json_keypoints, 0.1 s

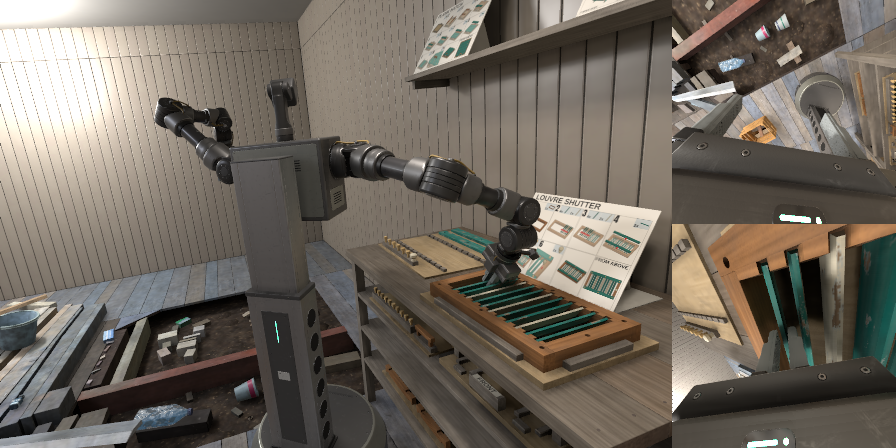R 45 -660 58, 44 37 -82, -63 -52 -57, 13. L 335 492 398, 0 0 -100, 0 -100 0, 110. Base. Camera -1145 -688 560, 89 39 -24, 38 -92 -11
{"right": {"points": [-7.2, -704.9, 155.9, 55.7, -651.9, 67.0, 34.9, -669.1, 48.1]}, "left": {"points": [335.4, 492.5, 517.7, 335.4, 427.5, 397.7, 335.4, 557.5, 397.7]}, "base": [0.0, 0.0, 0.000]}

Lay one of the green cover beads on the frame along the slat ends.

{"right": {"points": [-17.8, -714.1, 179.3, 45.2, -661.0, 90.5, 24.4, -678.2, 71.6]}, "left": {"points": [335.4, 492.6, 517.7, 335.4, 427.6, 397.7, 335.3, 557.6, 397.7]}}
